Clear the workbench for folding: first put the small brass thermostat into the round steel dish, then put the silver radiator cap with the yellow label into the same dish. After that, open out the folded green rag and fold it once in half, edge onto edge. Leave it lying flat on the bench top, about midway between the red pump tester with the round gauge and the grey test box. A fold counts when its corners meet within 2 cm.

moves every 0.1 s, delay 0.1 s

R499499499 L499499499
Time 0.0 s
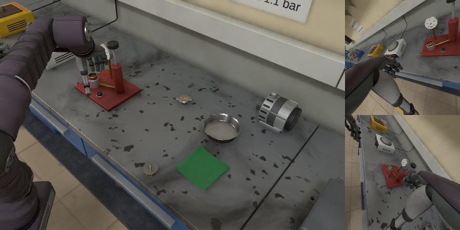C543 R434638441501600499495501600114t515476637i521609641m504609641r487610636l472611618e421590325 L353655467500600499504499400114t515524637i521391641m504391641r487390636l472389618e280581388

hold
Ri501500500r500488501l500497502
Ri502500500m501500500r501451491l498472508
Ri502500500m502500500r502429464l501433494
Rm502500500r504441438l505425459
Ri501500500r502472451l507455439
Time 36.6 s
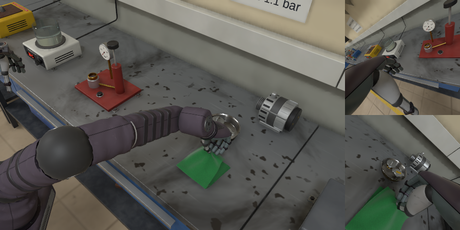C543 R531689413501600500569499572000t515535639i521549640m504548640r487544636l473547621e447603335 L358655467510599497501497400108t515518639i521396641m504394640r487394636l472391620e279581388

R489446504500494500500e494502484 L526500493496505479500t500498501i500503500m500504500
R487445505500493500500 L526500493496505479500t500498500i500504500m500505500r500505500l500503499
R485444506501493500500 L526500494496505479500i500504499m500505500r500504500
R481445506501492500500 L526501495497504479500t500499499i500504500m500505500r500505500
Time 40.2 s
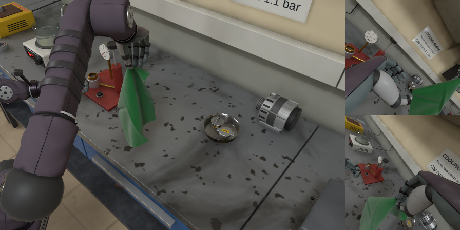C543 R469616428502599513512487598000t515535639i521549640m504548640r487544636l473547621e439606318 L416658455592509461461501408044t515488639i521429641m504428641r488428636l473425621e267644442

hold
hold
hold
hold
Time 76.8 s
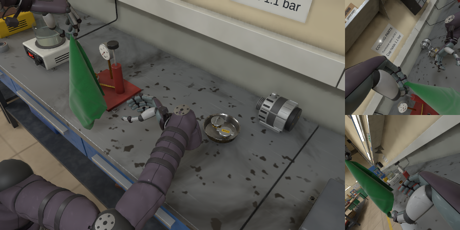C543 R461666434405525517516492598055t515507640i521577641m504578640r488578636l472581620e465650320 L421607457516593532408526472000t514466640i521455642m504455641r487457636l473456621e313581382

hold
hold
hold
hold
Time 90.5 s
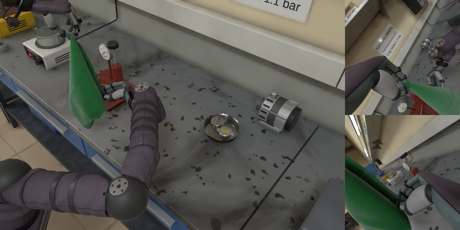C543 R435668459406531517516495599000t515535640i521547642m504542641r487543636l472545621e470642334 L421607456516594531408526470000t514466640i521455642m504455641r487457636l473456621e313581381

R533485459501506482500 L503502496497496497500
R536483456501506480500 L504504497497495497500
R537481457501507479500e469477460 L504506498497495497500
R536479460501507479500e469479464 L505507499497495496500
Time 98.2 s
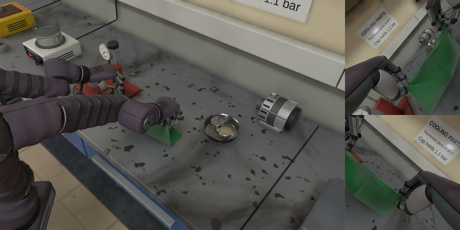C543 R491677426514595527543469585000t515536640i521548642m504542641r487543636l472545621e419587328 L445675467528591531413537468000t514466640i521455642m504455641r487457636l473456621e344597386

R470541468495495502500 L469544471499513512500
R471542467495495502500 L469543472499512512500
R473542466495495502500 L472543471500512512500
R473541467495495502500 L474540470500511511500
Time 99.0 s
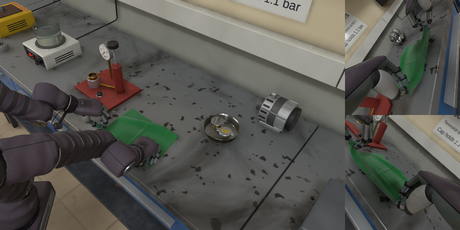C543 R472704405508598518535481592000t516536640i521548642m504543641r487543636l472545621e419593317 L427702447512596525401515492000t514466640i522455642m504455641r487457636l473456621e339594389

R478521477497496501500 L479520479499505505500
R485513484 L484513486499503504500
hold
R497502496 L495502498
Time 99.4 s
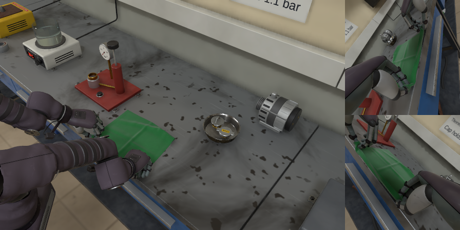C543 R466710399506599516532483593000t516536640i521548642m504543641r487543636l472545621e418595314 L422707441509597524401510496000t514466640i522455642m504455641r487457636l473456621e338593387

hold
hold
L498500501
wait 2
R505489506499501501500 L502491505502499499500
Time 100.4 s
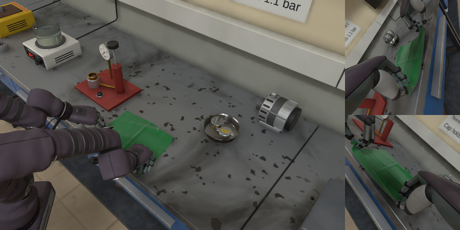C543 R471702404505599512536487592000t516536640i521548642m504543641r487543636l472545621e415588324 L426699445513595527401514495000t514466640i521455642m504455641r487457636l473456621e337592386

R528449533495507502500 L527454529507495491500
R531448536496507502500 L530453531508495490500
R533449539496507502500 L531453532509495490500
R534450541496506502500 L532454533509494489500
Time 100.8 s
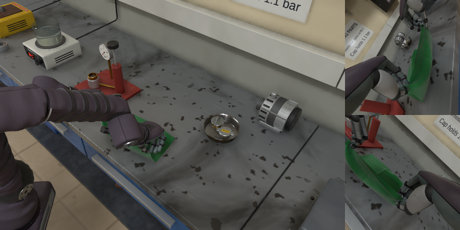C543 R481685414503600506544493590000t516536640i521548642m504543641r487543636l472545621e410580342 L436685455520591536404525491000t514466640i521455642m504455641r487457636l473456621e339593384

R535451540495506503500 L533455532509494489500
R536452539495506502500 L533456533509494489500
R537455538496507502500 L533456533509494489500
R538458538496507502500 L533457535509494488500
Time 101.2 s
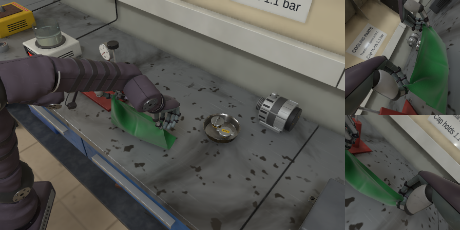C543 R493670427501600501550499587000t516536640i521548642m504543641r487543636l472545621e413579354 L448670467528584545408537488000t514466640i521455642m504455641r487457636l473456621e346597382

R539461538496506503500 L535458536508493487500
R541463538495506503500 L536459538507493487500
R541464537495505503500 L536460538507492487500
R537466535495505502500 L534464535506493487500
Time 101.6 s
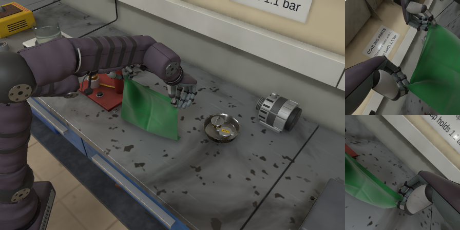C543 R506658440496600495556506583000t516536640i521548642m504543641r487543636l472545621e423582367 L460656479536576554416551484000t514466640i521455642m504455641r487457636l473456621e355606383

R533468532496504502500 L531468531506493488500
R527472527497504501500 L526474525505494490500
R523477522498503501500 L521480520504495492500
R514485513 L513487512503497494500
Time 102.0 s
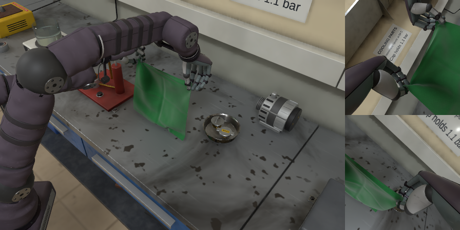C543 R516649450494599491559511580000t516536640i521548642m504543641r487543636l472545621e431587378 L470647489540569560423561481000t514466640i521455642m504455641r487457636l473456621e363619386

R507491506499501500500
L501497501
hold
hold
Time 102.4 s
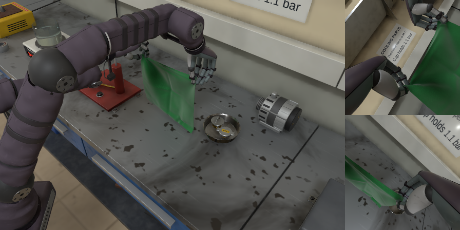C543 R518646451493599490560512579000t516536640i521548642m504543641r487543636l472545621e433589381 L472645491542567562426564481000t514466640i521455642m504455641r487457636l473456621e365623387

hold
hold
hold
hold
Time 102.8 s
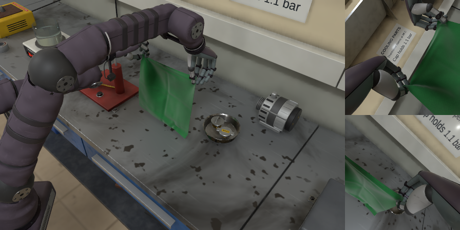C543 R518647451493599490560512579000t516536640i521548642m504543641r487543636l472545621e433589381 L473646491542567562426564481000t514466640i521455642m504455641r487457636l473456621e365623387

hold
hold
hold
hold
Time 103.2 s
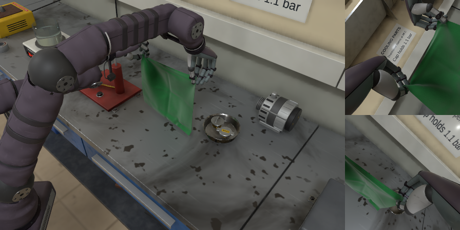C543 R518647451493599490560512579000t516536640i521548642m504543641r487543636l472545621e433589381 L472646491542567562426564481000t514466640i521455642m504455641r487457636l473456621e365623387

hold
hold
hold
hold
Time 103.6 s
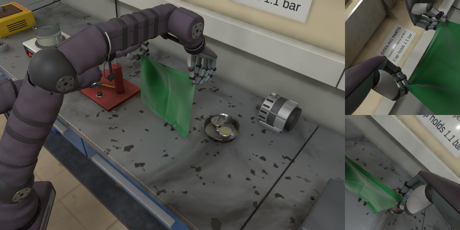C543 R518647451493599490560512579000t516536640i521548642m504543641r487543636l472545621e433589381 L472646491542567562426564481000t514466640i521455642m504455641r487457636l473456621e365623387

hold
hold
hold
hold
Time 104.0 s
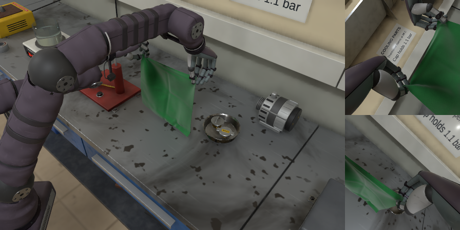C543 R518647451493599490560512579000t516536640i521548642m504543641r487543636l472545621e433589381 L472646491542567562426564481000t514466640i521455642m504455641r487457636l473456621e365623387

hold
hold
hold
hold
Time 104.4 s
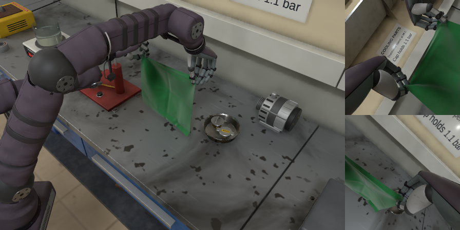C543 R518647451493599490560512579000t516536640i521548642m504543641r487543636l472545621e433589381 L472646491542567562426564481000t514466640i521455642m504455641r487457636l473456621e365623387

hold
hold
hold
R491488494500499498500 L492497494498502501500
R483475490500499496500 L486495488496505501500
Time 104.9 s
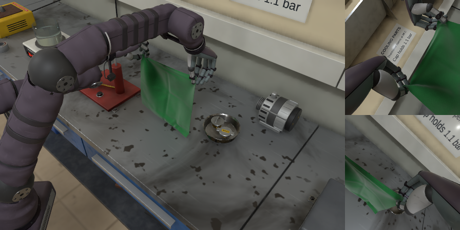C543 R518647451493599490560512579000t516536640i521548642m504543641r487543636l472545621e433588381 L472646491542567562426564481000t514466640i521455642m504455641r487457636l473456621e365622387

R474460482501499493500 L478493481493508501500
R468451476501498491500 L475492475491511501500
R464447473501498489500 L473492471490513501500
R462447473500498489500 L473492468489515501500e439458530
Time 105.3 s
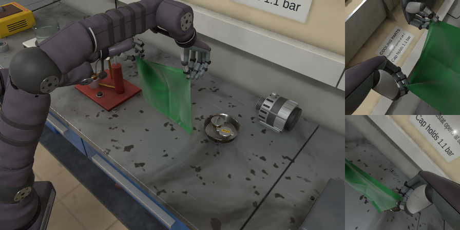C543 R511634446501600491559506580000t516536640i521548642m504543641r487543636l472545621e423582369 L466645485545572553423561483000t514466640i521455642m504455641r487457636l473456621e352607391

R462453474500498488500 L474493467488516501500
R465461475500498489500 L475494468487516501500
R470472479500498491500 L479494474488515501500
R476480484500499493500 L483496479489513500500e441510559
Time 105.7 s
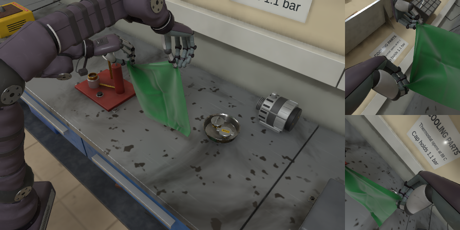C543 R500620438515599492558498582000t516536640i521548642m504543641r487543636l472545621e412578354 L459644475552578534420558488000t514465640i521455642m504455641r487457636l473456621e332599404

R480486487500499495500 L486493486491511498500e452517552
R482487487500500496500 L487494488492510497500e470510529
R477485484499500495500 L485498484489513498500e485503511
R472482481499499494500 L483504478486517499500
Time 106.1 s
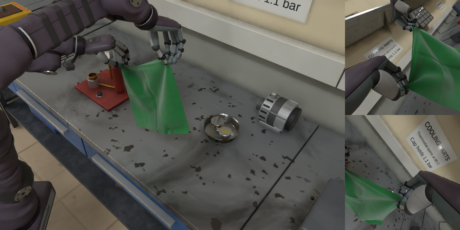C543 R493615434521597492557495582000t516536640i521548642m504543641r487543636l472545621e406578348 L455642470556580520419558492000t514466640i521455642m504455641r487457636l473456621e320602416

R468481480499499493500e471500475 L481509476483519500500
R468482481500499492500 L482511476482520500500
R472485483500499492500 L486512476482520500500
R477489485499499492500 L492514475482521500500
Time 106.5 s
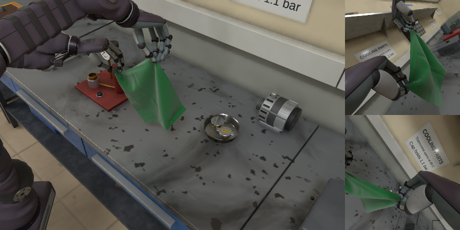C543 R484609428529595491555491583000t516536640i521548642m504543641r487543636l472545621e397578339 L450644462558581495419558498000t514466640i521455642m504455641r487457636l473456621e320603417

R482492487499499492500 L499517473483521499500
R485494490499500492500 L506521472483521499500
R488496493499500493500 L514525470485519499500
R490497495499500494500 L520528470486517499500
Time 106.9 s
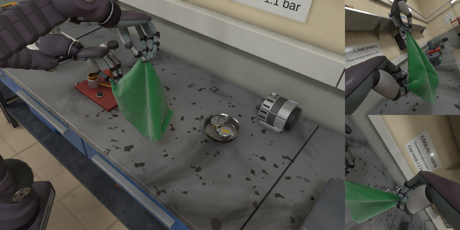C543 R479607424538592491554486583000t516536640i521548642m504543641r487543636l472545621e390579335 L450650452554577467420559506000t514465640i521455642m504455641r487457636l473456621e327612422

R493498496499500495500 L523527472488515499500
R494498496499500496500 L522523477490512499500
R496498497 L515516485494508499500t502494498i499501498m500498499r499493501l499493501
L508509491t501511500i500485500m500482500r499483501l499480502
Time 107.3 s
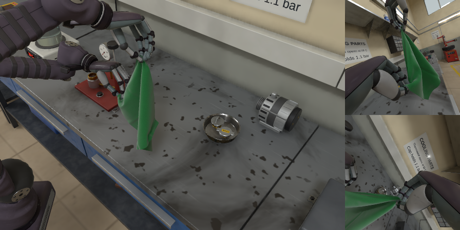C543 R477606424543590489553484583000t516536640i521548642m504543641r487543636l472545621e387580333 L457658443548571448421561511000t514465640i521454642m504455641r487457636l473455621e337624424

L502503496t501524500i500473499m500475500r499471500l500469500
Lt501527500i500475499m500474500r501480500l500477499
Li500484499r502489499l501489499
Lt500506499r501493499l500494499
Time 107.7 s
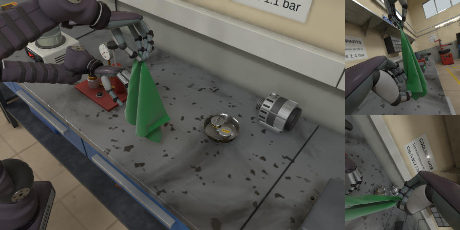C543 R477606423544589489553484583000t516536640i521548642m504543641r487543636l472545621e387580333 L458660442547570446422561512045t515488640i521428641m504428641r487430637l472425621e338626424

hold
hold
L498498499
L497497500
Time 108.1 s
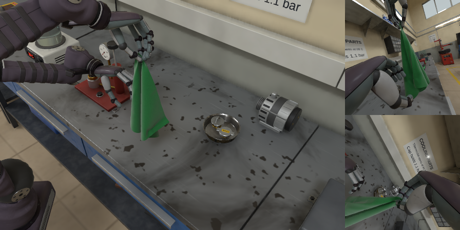C543 R477606423544589489553484583000t516536640i521548642m504543641r487543636l472545621e387580333 L458660442547570446422561512052t515491639i521425640m503424641r488424636l472421621e338626424

L492492506
L486489513499500500500
L483489516496498501500
L483493514492495502500
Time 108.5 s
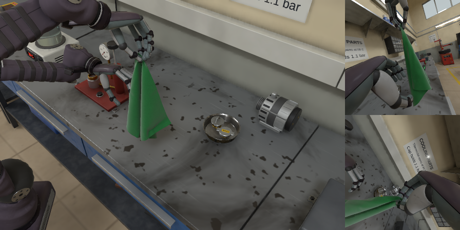C543 R477606423543589489553484583000t516536640i521548642m504543641r487543636l472545621e387580333 L456657444547570446422561511052t515491639i521425640m503424641r488424636l472421621e336625425

L486497509488491503500
L490501505485489504500
L492503501484488504500
L494505500483488505500e482489503
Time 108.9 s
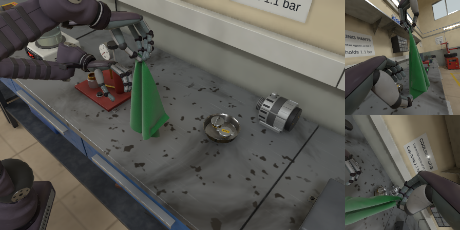C543 R477606423543589489553484583000t516536640i521548642m504543641r487543636l472545621e387580333 L452657448550564441419559495052t515491639i521425640m503424641r488424636l472421621e331621426

L494505500482487505500e482489503
L494506500482487505500
L495507500482487504500
L495507500483487504500
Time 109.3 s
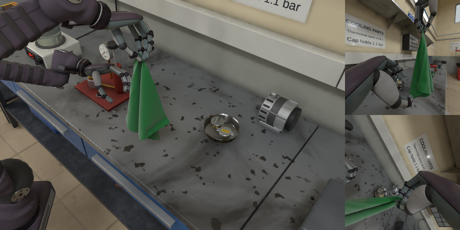C543 R477606423543589489553484583000t516536640i521548642m504543641r487543636l472545621e387580333 L451658448555554437418551472052t515491639i521425640m503424641r488424636l472421621e325617427

L495507499483487504500
L494507500483487505500
L494507499482487505500
L494507499482487505500
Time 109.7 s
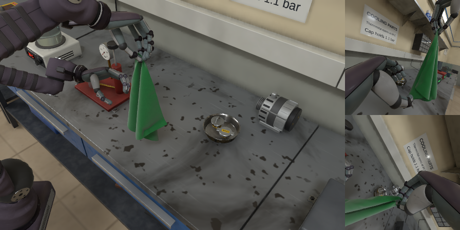C543 R477606423543589489553484583000t516536640i521548642m504543641r487543636l472545621e387580333 L450660448562544436422539451052t515491639i521425640m503424641r488424636l472421621e321614427

L494507499482487505500
L494507499483488505500
L494507499483488505500
L494507499483487505500
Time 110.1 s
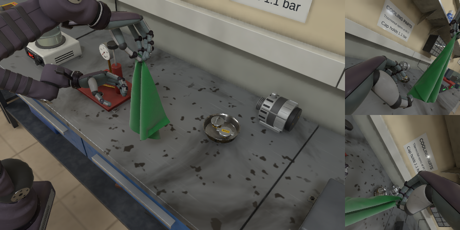C543 R477606423543589489553484583000t516536640i521548642m504543641r487543636l472545621e387580333 L448662449569535437429523434052t515491639i521425640m503424641r488424636l472421621e318611426

L494507499482487505500
L494506498483488504500
L495505498487491503500
hold
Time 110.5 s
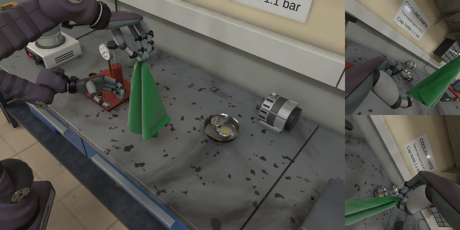C543 R477606423543589489553484583000t516536640i521548642m504543641r487543636l472545621e387580333 L447665449576527441438504421052t515491639i521425640m503424641r487424636l472421621e316608423

hold
hold
hold
hold
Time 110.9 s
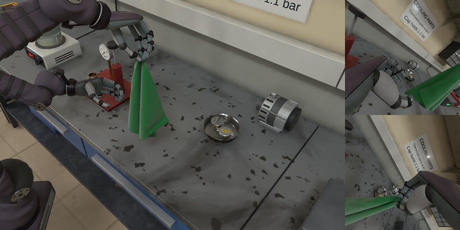C543 R477606423543589489553484583000t516536640i521548642m504543641r487543636l472545621e387580333 L447665449578525443441500420052t515491639i521425640m503424641r487424636l472421621e316607423

hold
hold
R499498498
hold
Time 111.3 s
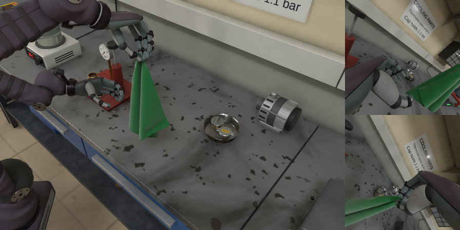C543 R477606423544589489553484583000t516536640i521548642m504543641r487543636l472545621e387580333 L447665449578525443441500420052t515491639i521425640m503424641r487424636l472421621e316607423

hold
R498499498
hold
hold
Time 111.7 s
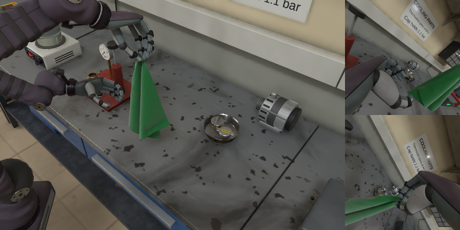C543 R477606423543589489553484583000t516536640i521548642m504543641r487543636l472545621e387580333 L447665449578525443441501420052t515491639i521425640m503424641r487424636l472421621e316607423

hold
hold
hold
hold
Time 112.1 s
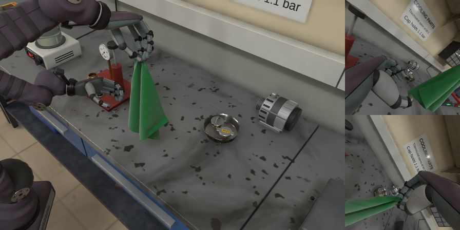C543 R477606423544589489553484583000t516536640i521548642m504543641r487543636l472545621e387580333 L447665449578525443441501420052t515491639i521425640m503424641r487424636l472421621e316607423

hold
hold
hold
hold
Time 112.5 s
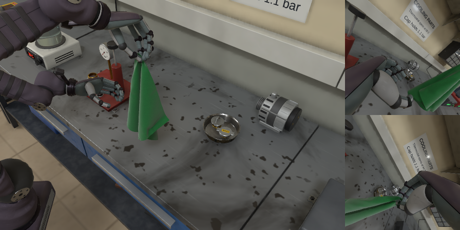C543 R477606423544589489553484583000t516536640i521548642m504543641r487543636l472545621e387580333 L447665449578525443441501420052t515491639i521425640m503424641r487424636l472421621e316607423

hold
hold
hold
hold
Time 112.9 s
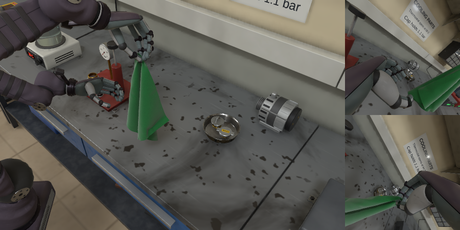C543 R477606423544589489553484583000t516536640i521548642m504543641r487543636l472545621e387580333 L447665449578525443441501420052t515491639i521425640m503424641r487424636l472421621e316607423

hold
hold
hold
hold
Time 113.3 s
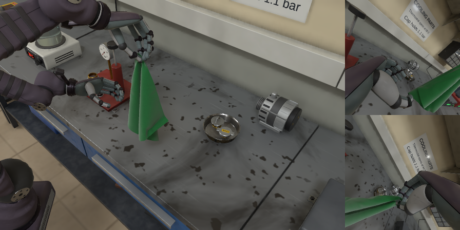C543 R477606423543589489553484583000t516536640i521548642m504543641r487543636l472545621e387580333 L447665449578525443441501420052t515491639i521425640m503424641r487424636l472421621e316607423

hold
hold
hold
hold
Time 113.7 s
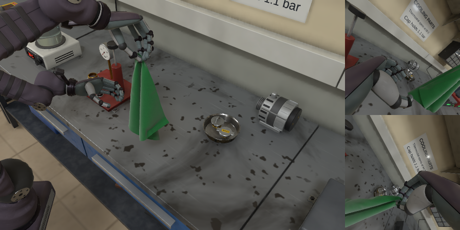C543 R477606423544589489553484583000t516536640i521548642m504543641r487543636l472545621e387580333 L447665449578525443441501420052t515491639i521425640m503424641r487424636l472421621e316607423

hold
hold
hold
hold
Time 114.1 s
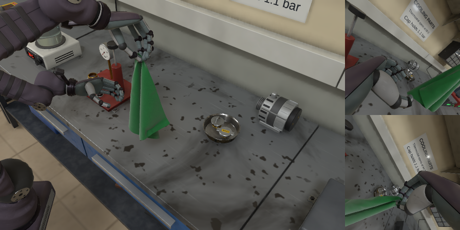C543 R477606423544589489553484583000t516536640i521548642m504543641r487543636l472545621e387580333 L447665449578525443441501420052t515491639i521425640m503424641r487424636l472421621e316607423

hold
hold
hold
hold
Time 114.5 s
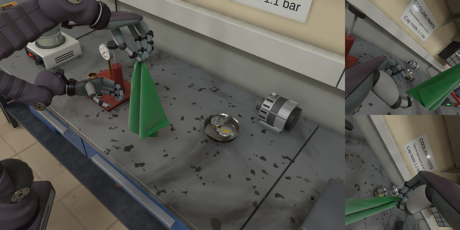C543 R477606423544589489553484583000t516536640i521548642m504543641r487543636l472545621e387580333 L447665449578525443441501420052t515491639i521425640m503424641r487424636l472421621e316607423

hold
hold
hold
hold
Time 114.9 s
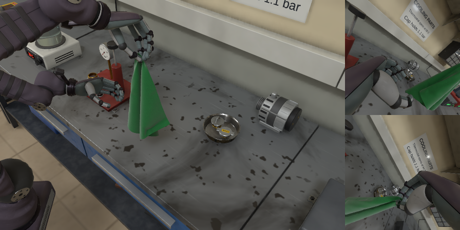C543 R477606423544589489553484583000t516536640i521548642m504543641r487543636l472545621e387580333 L447665449578525443441501420052t515491639i521425640m503424641r487424636l472421621e316607423

hold
hold
hold
hold
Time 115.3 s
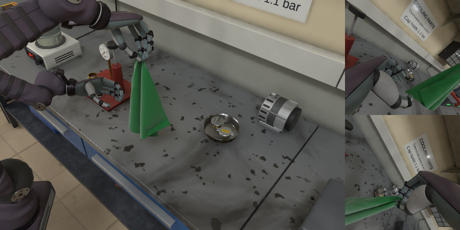C543 R477606423543589489553484583000t516536640i521548642m504543641r487543636l472545621e387580333 L447665449578525443441501420052t515491639i521425640m503424641r487424636l472421621e316607423

hold
hold
hold
hold
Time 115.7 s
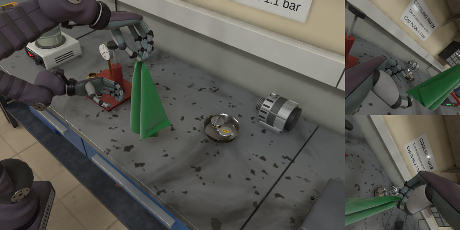C543 R477606423544589489553484583000t516536640i521548642m504543641r487543636l472545621e387580333 L447665449578525443441501420052t515491639i521425640m503424641r487424636l472421621e316607423

hold
hold
hold
hold
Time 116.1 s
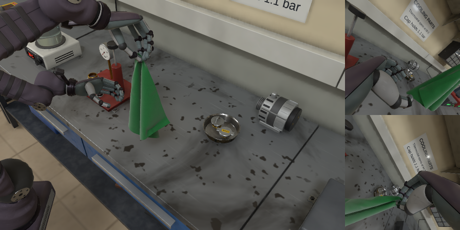C543 R477606423544589489553484583000t516536640i521548642m504543641r487543636l472545621e387580333 L447665449578525443441501420052t515491639i521425640m503424641r488424636l472421621e316607423

hold
hold
hold
hold
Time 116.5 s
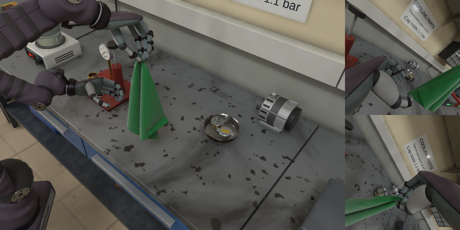C543 R477606423544589489553484583000t516536640i521548642m504543641r487543636l472545621e387580333 L447665449578525443441501420052t515491639i521425640m503424641r487424636l472421621e316607423

hold
hold
hold
hold
